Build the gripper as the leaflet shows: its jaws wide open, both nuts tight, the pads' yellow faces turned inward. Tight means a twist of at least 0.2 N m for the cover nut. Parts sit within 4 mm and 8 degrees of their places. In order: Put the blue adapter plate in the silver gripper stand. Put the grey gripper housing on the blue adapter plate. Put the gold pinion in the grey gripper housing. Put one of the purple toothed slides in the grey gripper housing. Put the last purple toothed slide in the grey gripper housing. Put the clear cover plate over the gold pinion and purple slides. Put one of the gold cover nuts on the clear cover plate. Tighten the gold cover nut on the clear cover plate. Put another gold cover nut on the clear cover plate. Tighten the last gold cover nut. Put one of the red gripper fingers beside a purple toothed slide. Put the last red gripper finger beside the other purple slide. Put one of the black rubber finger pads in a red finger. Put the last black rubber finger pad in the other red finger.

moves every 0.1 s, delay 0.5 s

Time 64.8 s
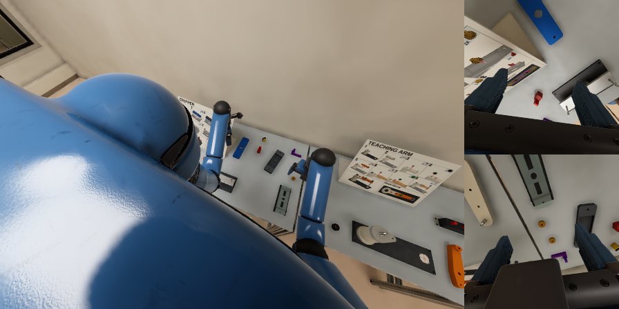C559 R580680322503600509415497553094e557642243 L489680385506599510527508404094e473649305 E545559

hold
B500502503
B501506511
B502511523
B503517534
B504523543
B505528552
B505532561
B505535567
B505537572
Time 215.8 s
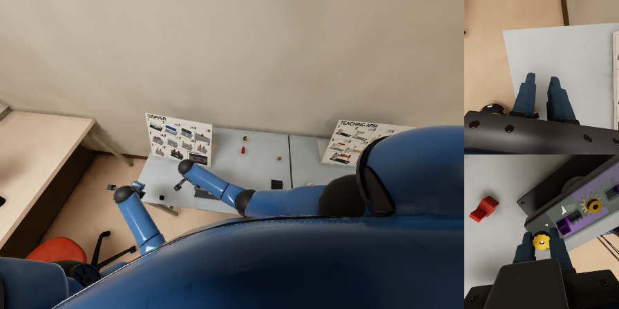C560 R446717322500600500572500431024e513644279 L371708311469588536544480587021e442653230 E484560

R499500501500533500500
hold
R500500501
hold
R500500501500501500514
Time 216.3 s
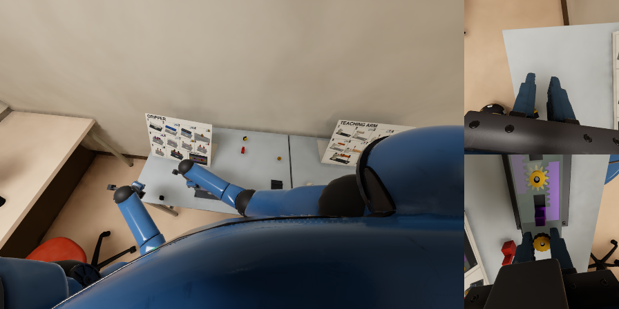C560 R447717322500600500489500401025e513644279 L371708311469588536544480587021e441653230 E484560

R500500501500501500506
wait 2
R500499500500498500500
R500492500500486500500
R500487499500472500500
R500497499500467501500
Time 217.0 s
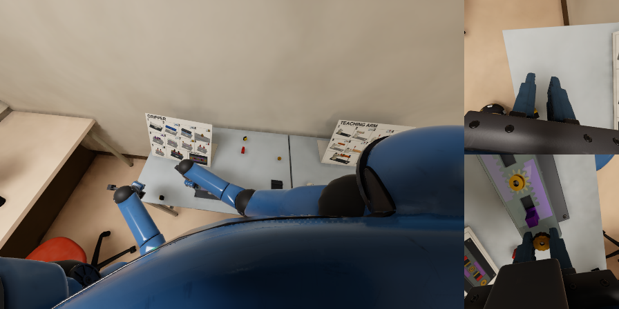C560 R446717322500600500470500405024e512644280 L371708311469588536544480587021e441653230 E484560

R500510499500469500470
R500510500500481500500
R501507501500493500500
R501506501
hold
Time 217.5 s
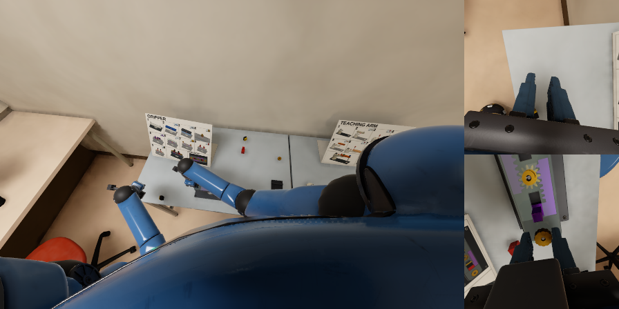C560 R446714322500600500491500400030e513644279 L371708311469588536544480587021e441653230 E484560

hold
hold
R501506500500507500500
R501506500500512500500
R501506500500510500500
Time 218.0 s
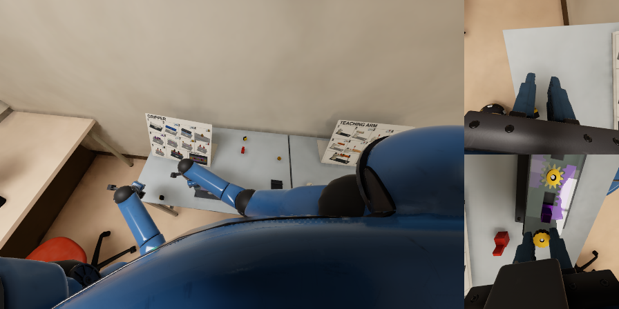C560 R446716322500600500522500402024e512644280 L371708312469588536544480587021e441653230 E484560

hold
hold
R501505501500513499500
R501505501500522499500
R501505501500517500500
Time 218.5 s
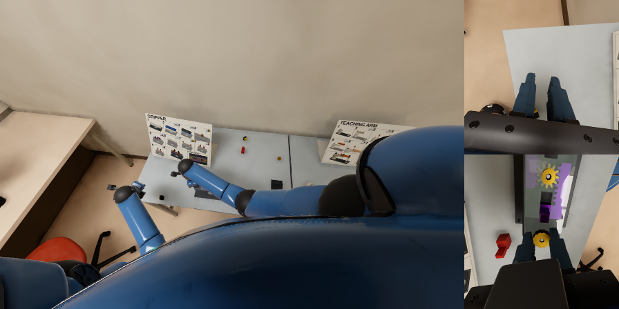C560 R446716322499600500514500401024e512644280 L371708311469588536544480587021e441653230 E484560

hold
hold
R500500501500500500500
hold
hold
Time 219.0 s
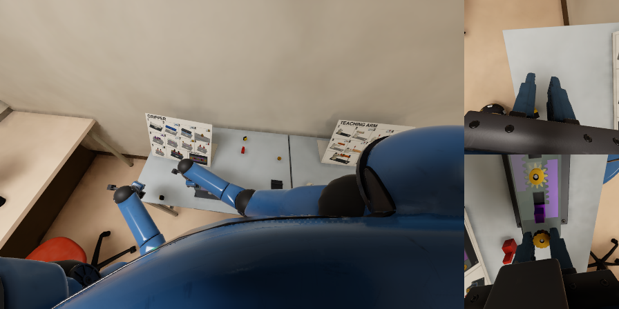C560 R446716322500600500495500400025e512644280 L371708312469588536544480587021e441653230 E484560

hold
R500500500
hold
hold
hold
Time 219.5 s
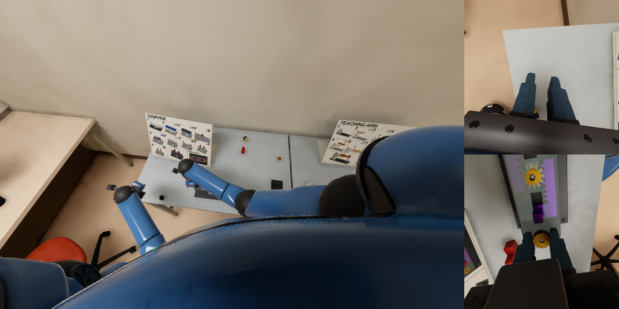C560 R446716322500600500493500400025e513644279 L371708311469588536544480587021e441653230 E484560

R500500500500500500515
R500500500500500500505
hold
hold
hold
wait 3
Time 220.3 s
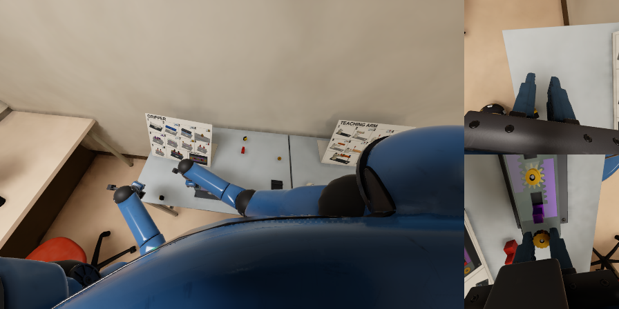C560 R446716322500600500493500400025e513644279 L371708311469588536544480587021e441653230 E484560

R501492500500501500500
R501484501500502500517
R503479501
R507475502500499500500
R519476507500494500500
R532481512500491499500
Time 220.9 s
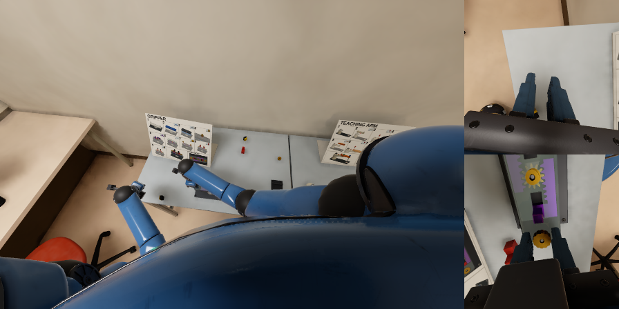C560 R446716322500600500493500400030e513644279 L371708311469588536544480587021e441653230 E484560

R542487516500491499500
R548491518500491500500
R550495518500492500500
R549498518500494499500
R549500518500495499500
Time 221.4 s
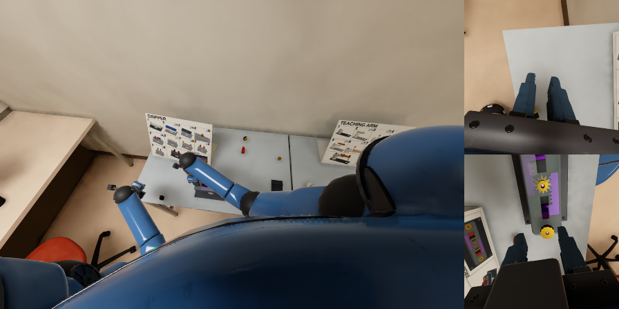C560 R453703324499600500497500400047e517646278 L371708311469588536544480587021e442653230 E484560

R548501519500495499500
R548502519500496499500
R549503519500497499500
R549503518500497499500
R549503518500497499500
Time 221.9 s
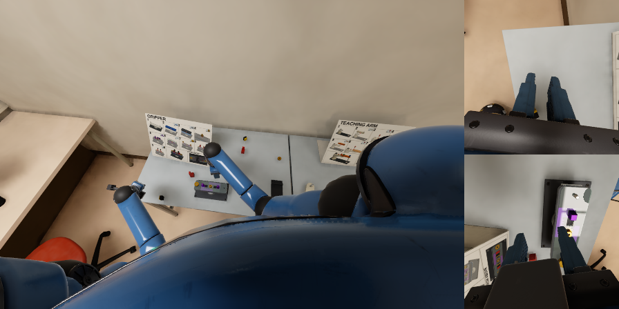C560 R479700334499600500511500401047e530650275 L371708311469588536544480587021e441653230 E484560

R549504519501497500500
R549505519501497500500
R549505518500497499500
R548505519500497499500
R548506519500496499500
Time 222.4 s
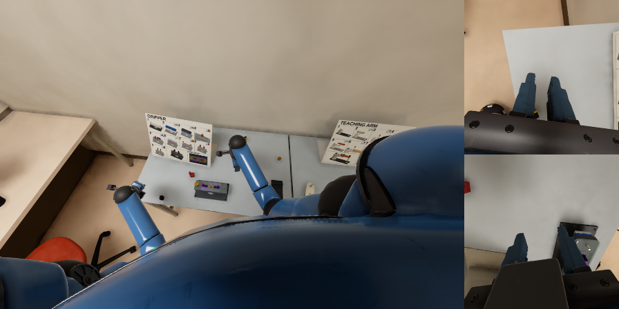C560 R506701344500600500519500402047e539651272 L371708311469588536544480587021e441653230 E484560

R549507519500496499500
R549508519501495499500
R548509519501495499500
R548510519500494499500
R547511519500493500500
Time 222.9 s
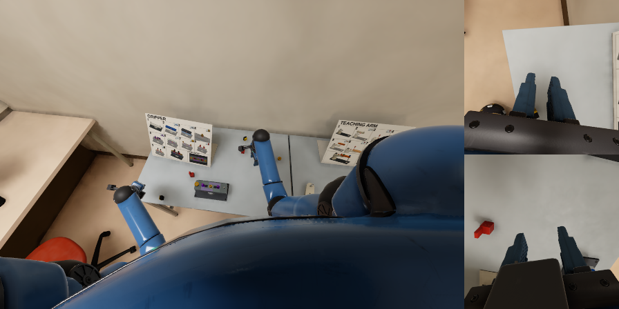C560 R533704355499600500525500403047e543651275 L371708311469588536544480587021e441653230 E484560

R545514517500492500500
R542516516501491499500
R534517513501492499500
R526518510500493499500
R516518507500495499500
